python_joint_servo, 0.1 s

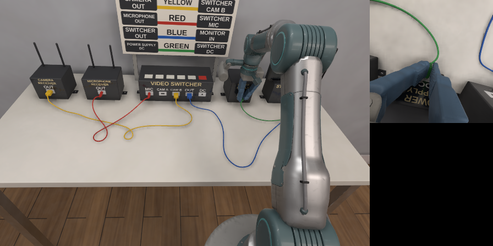R joints -15 42 75 0 63 -5, 663 166 48, 0 0 -100, -34 94 0, 7. Torso joints 35. Base. Camera -204 184 637, 71 19 -68, 31 -95 5
arm.servo_j([-0.257, 0.733, 1.316, -0.001, 1.091, -0.095])
arm.gripper.move(0.007)
torso.move(0.035)
base.move(0.000, 0.000, 0.000)

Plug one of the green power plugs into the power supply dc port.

arm.servo_j([-0.257, 0.741, 1.301, -0.001, 1.093, -0.094])
arm.gripper.move(0.004)
